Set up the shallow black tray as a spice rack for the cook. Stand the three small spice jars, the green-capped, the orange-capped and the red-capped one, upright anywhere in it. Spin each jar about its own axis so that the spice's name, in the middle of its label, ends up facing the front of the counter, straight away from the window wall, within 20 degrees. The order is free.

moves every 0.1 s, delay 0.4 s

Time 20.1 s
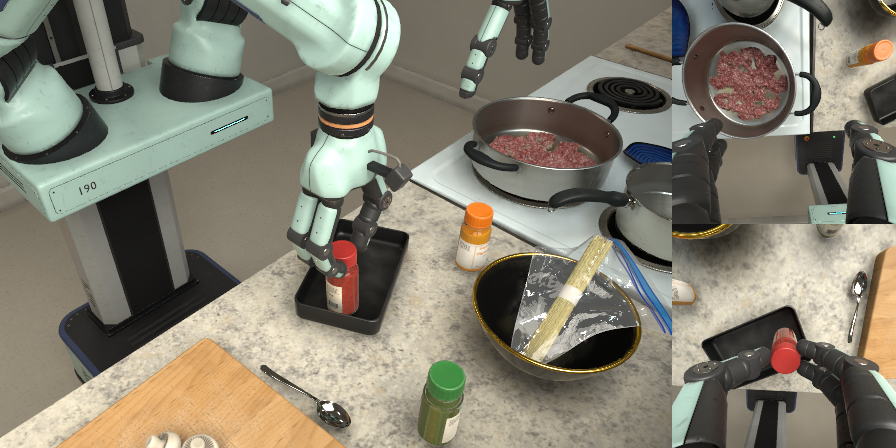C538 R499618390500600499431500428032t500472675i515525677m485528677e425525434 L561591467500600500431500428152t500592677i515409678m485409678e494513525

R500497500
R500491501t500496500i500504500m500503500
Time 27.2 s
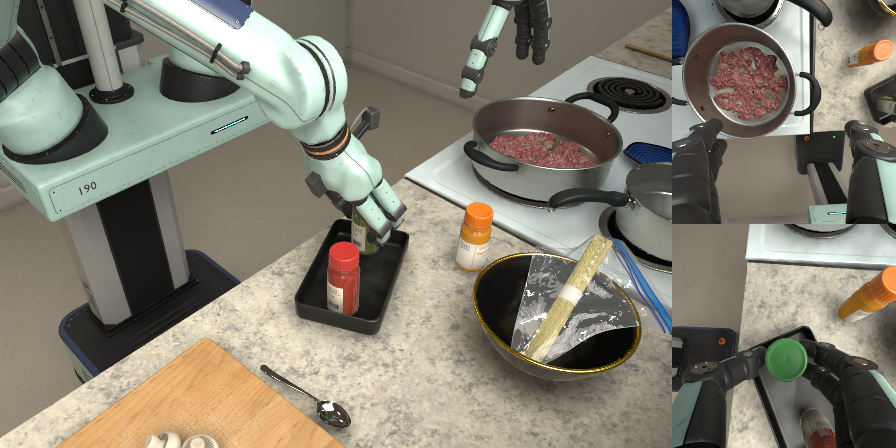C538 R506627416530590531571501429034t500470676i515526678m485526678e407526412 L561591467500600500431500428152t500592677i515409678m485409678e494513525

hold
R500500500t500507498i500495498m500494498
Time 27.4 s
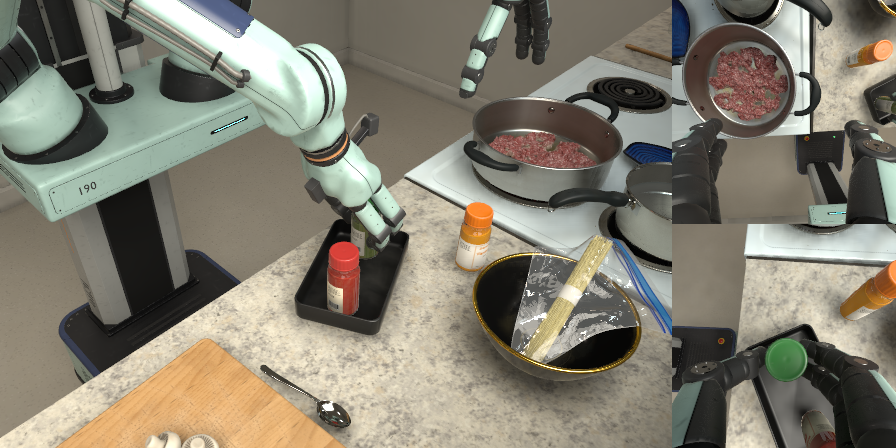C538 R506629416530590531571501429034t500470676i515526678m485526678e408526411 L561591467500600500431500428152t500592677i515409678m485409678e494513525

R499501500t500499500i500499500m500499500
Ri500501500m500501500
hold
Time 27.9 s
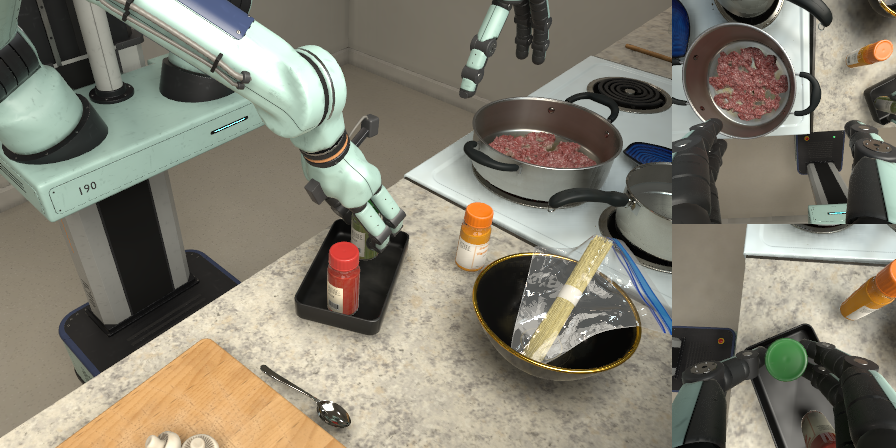C538 R506629416530590531571501429035t500469676i515526678m485527678e408527411 L561591467500600500431500428152t500592677i515409678m485409678e494513525

Rt500495500i500506500m500506500
Rt500491500i500511500m500510500
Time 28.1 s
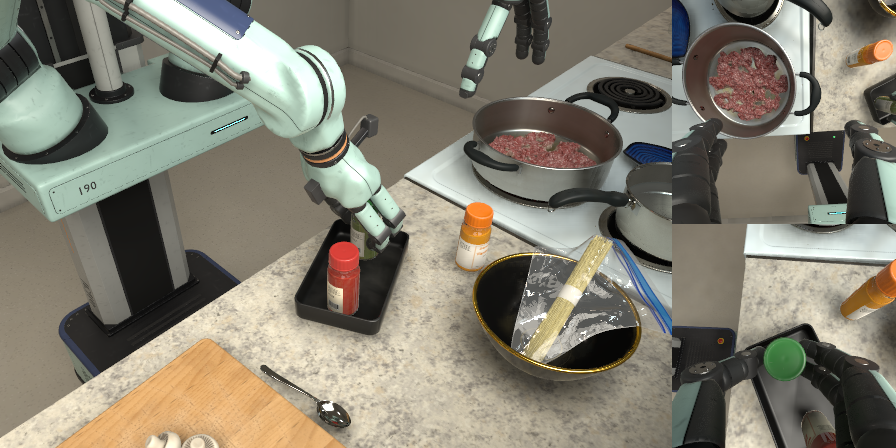C538 R506629416530590531571501429037t500468676i515528678m485528678e408526411 L561591467500600500431500428152t500592677i515409678m485409678e494513525

Rt500493500i500508500m500508500
Rt500497500
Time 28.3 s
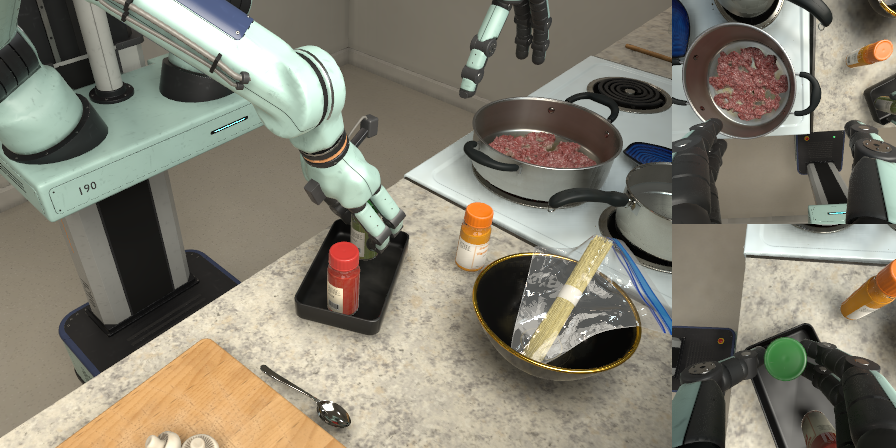C538 R506629416530590531571501429038t500467676i515528678m485528678e408526411 L561591467500600500431500428152t500592677i515409678m485409678e494513525

R500498500i500502500m500502500 L499500499t500497500i500503500m500503500
R500492500t500497500i500505500m500505500 L498501494500502500500t500494500i500506500m500506500
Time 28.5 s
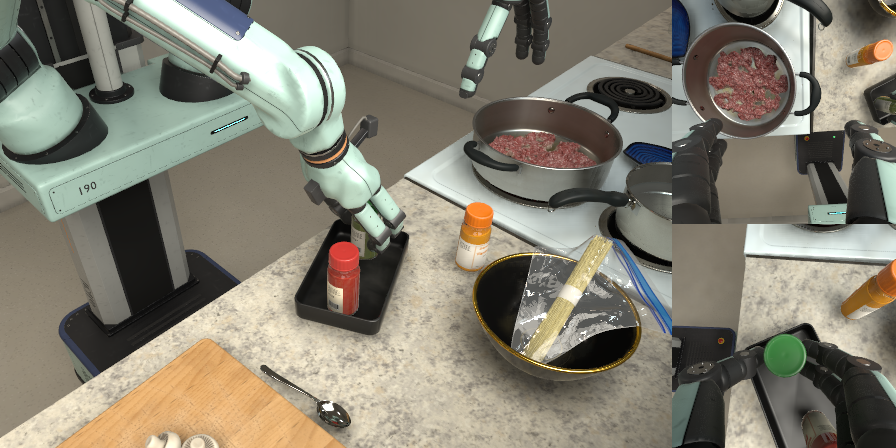C538 R506630416530590531571501429047t500463676i515533678m485533678e408527411 L561591467500600500431500428152t500592677i515409678m485409678e494513525

R499483498t500493500i500508500m500508500 L495503485499505500500t500491500i500509500m500509500
R497472496t500490500i500511500m500511500 L491508468498511500500t500490500i500510500m500510500
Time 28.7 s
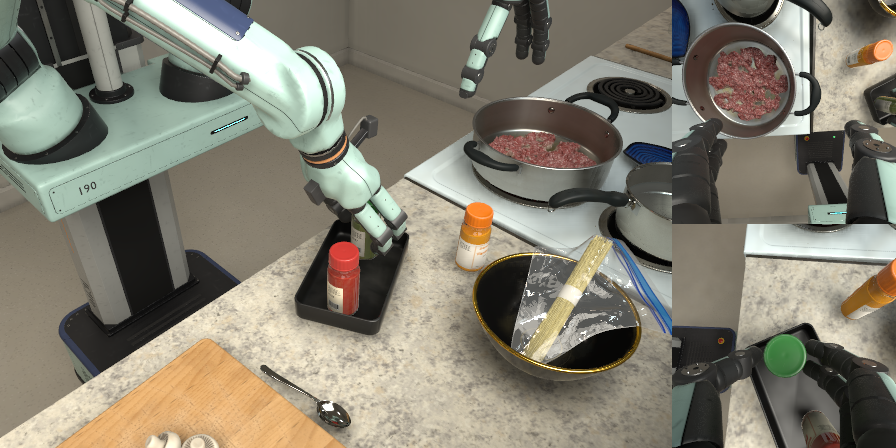C538 R506630416530590531571501429055t500460676i515537678m485537678e408527411 L561591467500600500431500428152t500592677i515409678m485409678e494513525

R495463494t500489500i500512500m500512500 L487511454497516499500t500490500i500510500m500510500
R494455492t500488500i500512500m500512500 L485514445497519499500t500492500i500510500m500510500
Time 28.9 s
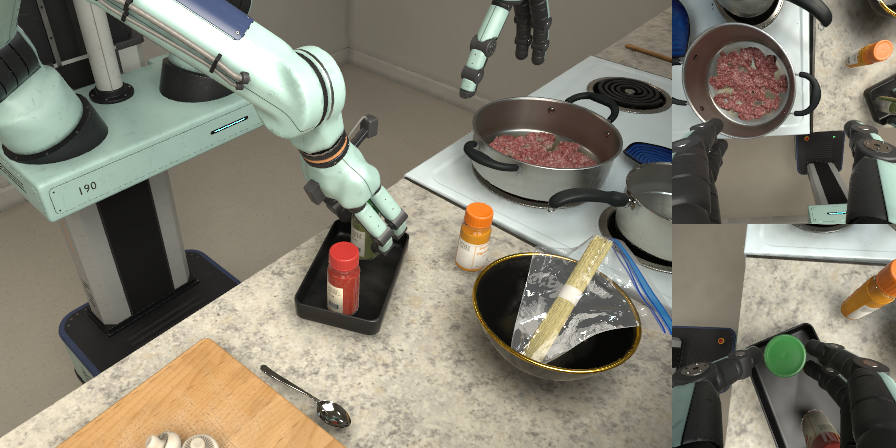C538 R506629416530590531571501429055t500460676i515538678m485538678e408526411 L561591467500600500430500428152t500590677i515411678m485412678e494513525

R490452491 L484514444496521499500t500494500i500510500m500510500
R485449488499500501500 L485517446496521499500t500494500i500511500m500511500
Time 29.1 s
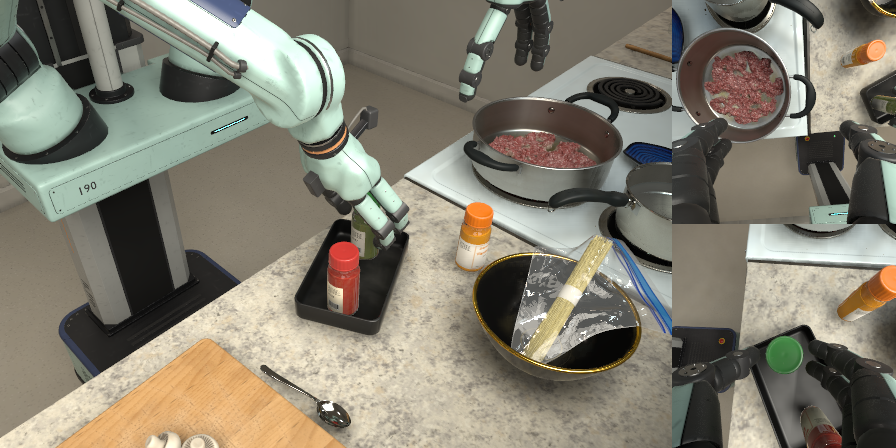C538 R506623416530590531571501429068t500454676i515544678m485544678e406524412 L559592461500600499425499434141t500582677i515419678m485419678e495514522

R476451485498500503500 L486519448495521498500t500494500i500511500m500511500
R462455482497500504500 L486521449495521498500t500493500i500511500m500511500
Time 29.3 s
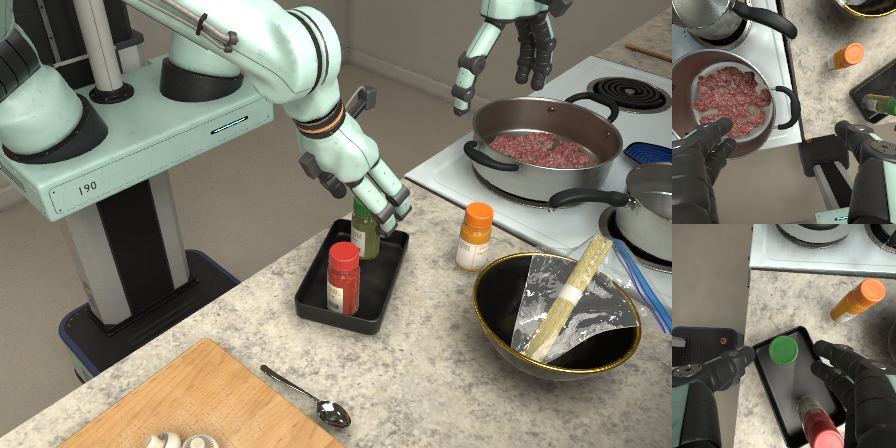C538 R505616414530590531571500429079t500449676i515550678m485550678e404522413 L557595452500600497419498442131t500577677i515424678m485424678e495516519

R450464479495499505500 L487522453495521498500t500493500i500511500m500511500
R442475477494499507500 L489522459496519497500t500492500i500511500m500511500
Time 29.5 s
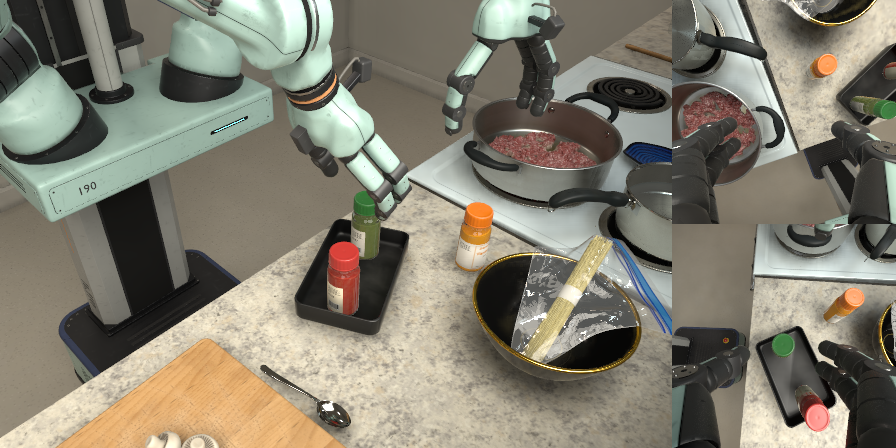C538 R502606412530590530571500429090t500443676i515555678m485555678e400519414 L553598440500600495411497455121t500574677i515430678m485430678e496519513

R440486477494500508500 L493519468496516497500t500492500i500504500m500504500
R440495478494500508500 L497512482497511498500t500491500i500505500m500505500
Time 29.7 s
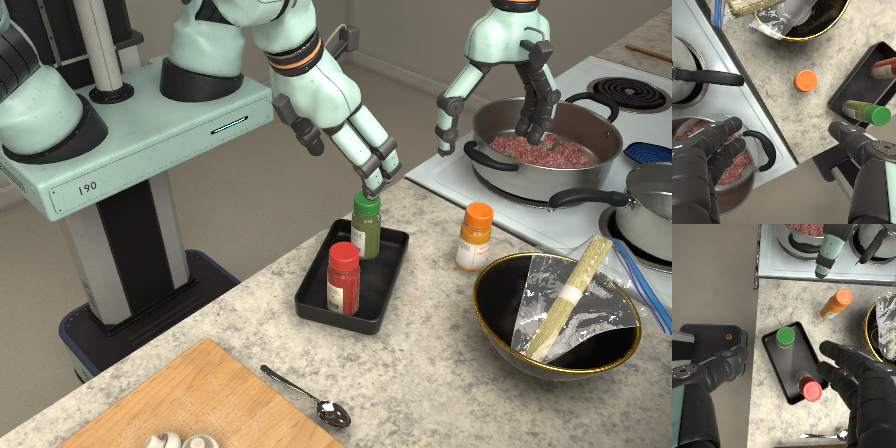C538 R494594408528592528570500429091t500442676i515556678m485556678e392512417 L550603427500600491404497473107t500569677i515439678m485439678e496526504

R439499477493500507500 L499505493498506499500t500491500
R439500478493500508500 L499501499t500501500i500501500m500501500
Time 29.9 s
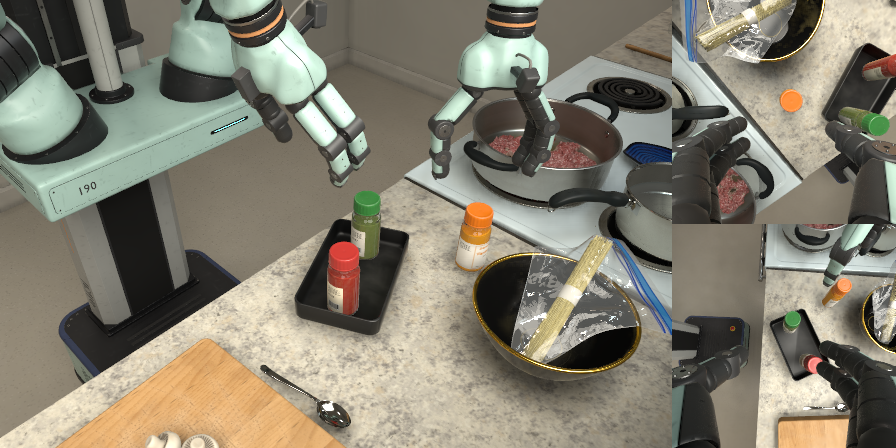C538 R485589404526593525571499429091t500442676i515556678m485556678e388509418 L548607420500599490401498484099t500565677i515444678m485444678e497529501

R439500478494500508500 Lt500494499i500508499m500508499
R440502477494500508500 Lt500499500i500501500m500501500
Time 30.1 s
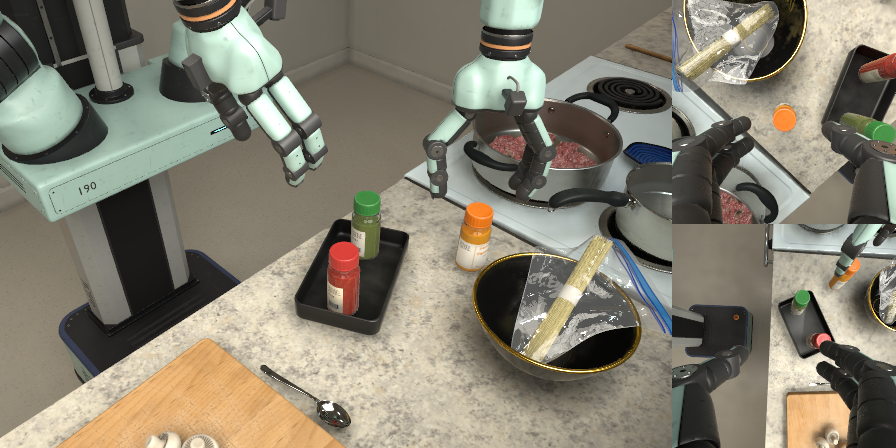C538 R473586399521595521570500429091t500442676i515556678m485556678e380506420 L546611414500599488400500495091t500560677i515448678m485448678e497533496

R440503476493500508500 Lt500496500
R441502477493500508500 Lt500498500
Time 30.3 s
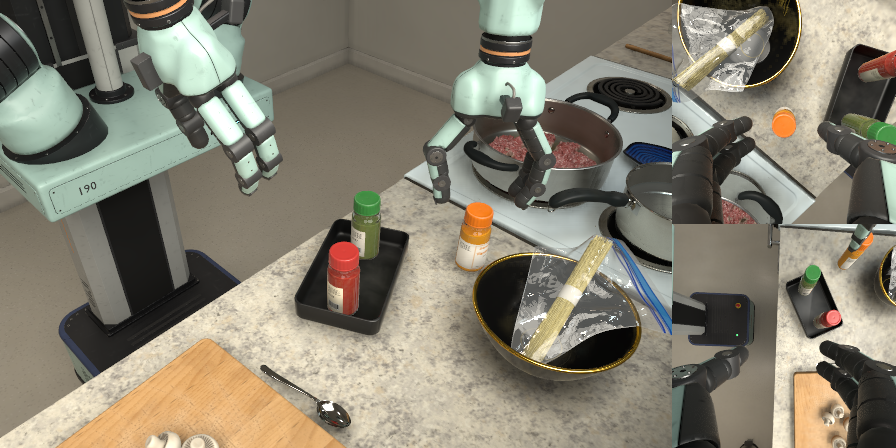C538 R457586393516598515570499429091t500442676i515556678m485556678e369501424 L546611413500599487400500498083t500555677i515450678m485450678e497534496

R445501479494499507500
R455502483495499506500
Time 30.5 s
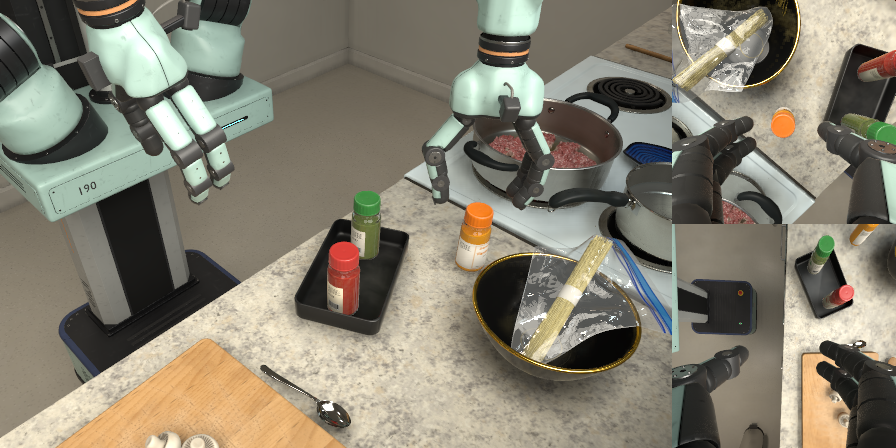C538 R444586389511599510570499429091t500442676i515556678m485556678e362499426 L546611413500599487400500498078t500553677i515453678m485453678e497533496

R467504488496500505500 Lt500499500
R481507493
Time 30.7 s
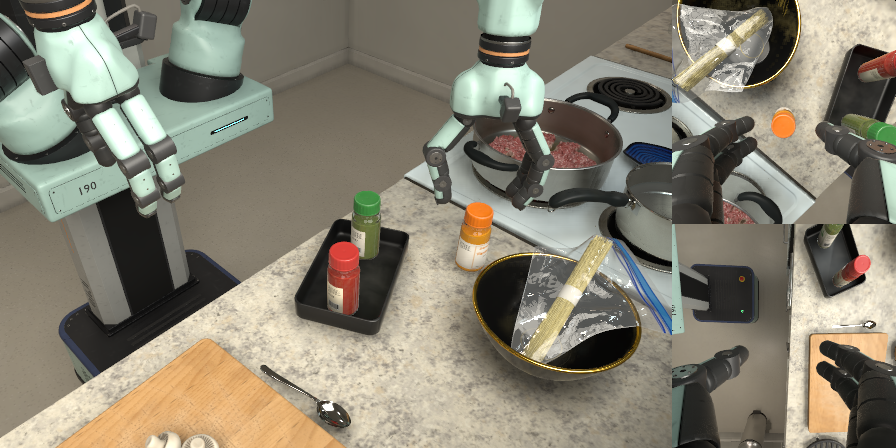C538 R432587384507600505570499429091t500442676i515556678m485556678e356498429 L546611413500599486400500498079t500553677i515451678m485451678e497533496

R491508497499500502500
R497508499
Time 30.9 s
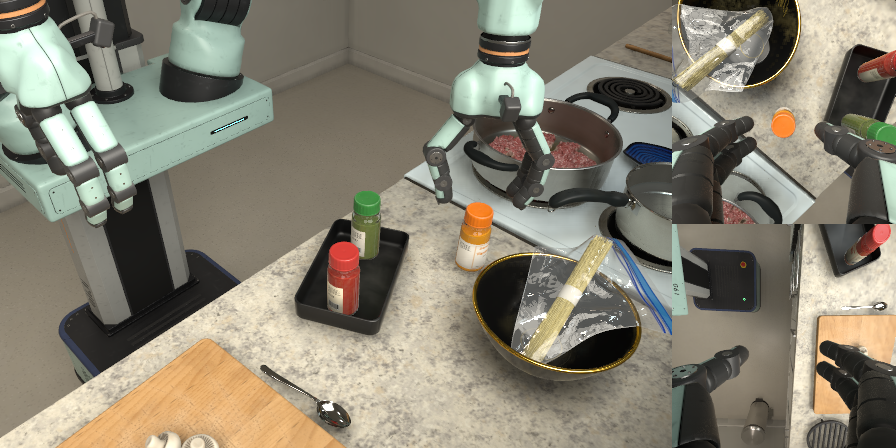C538 R422587380503600502571499429091t500442676i515556678m485556678e351497431 L546611413500599486400500498078t500552677i515451678m485451678e497533496

R499506500
L500500500
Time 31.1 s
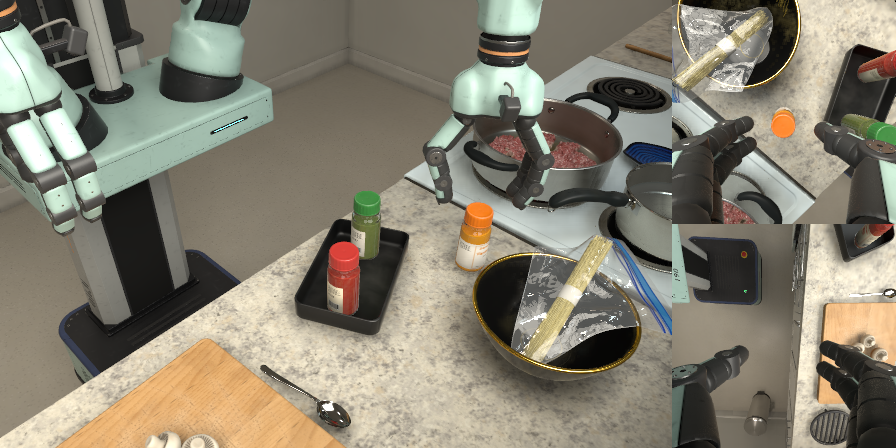C538 R417588378501600500571499429091t500442676i515556678m485556678e349497432 L546611413500599486400500498078t500551677i515451678m485451678e497533496

hold
hold
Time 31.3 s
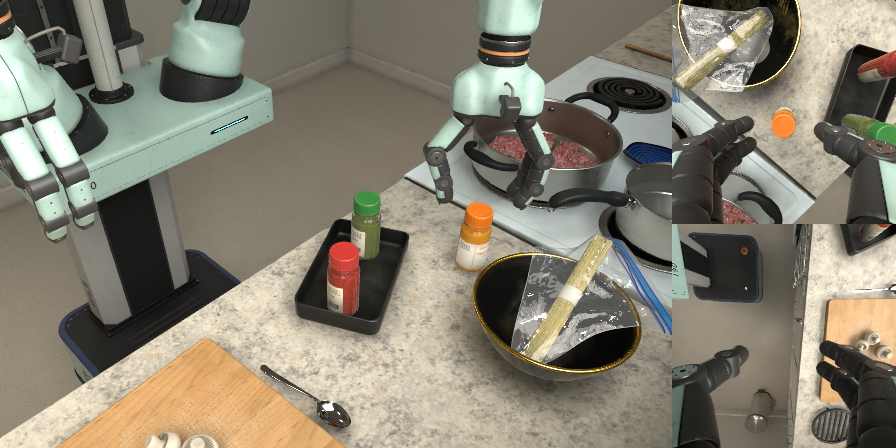C538 R417589378500600500571500429091t500442676i515556678m485556678e349497432 L546611413500599486400500498078t500551677i515451678m485451678e497533496

L500504500t500498500i500502500m500502500
L499508500499500500500t500494500i500506500m500506500
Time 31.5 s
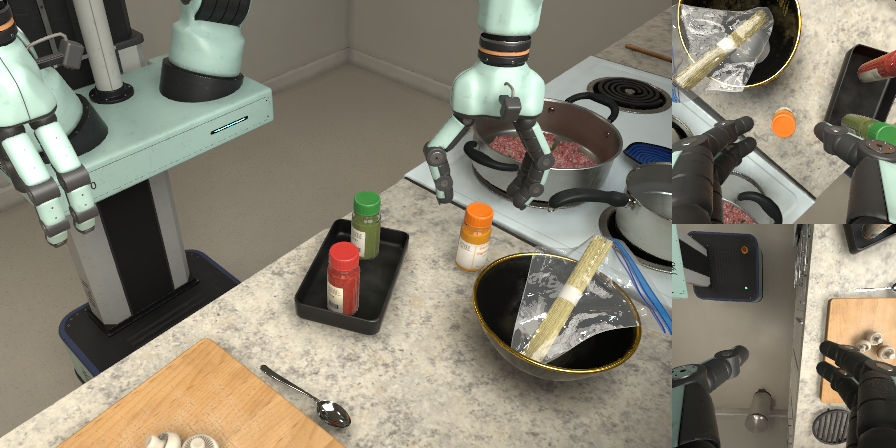C538 R416590378500600500571500429091t500442676i515556678m485556678e350497432 L546611413500599486400500498078t500551677i515451678m485451678e497533496

L499514499t500491500i500509500m500509500
L500516499t500489500i500511500m500511500
L500515499t500489500i500512500m500512500
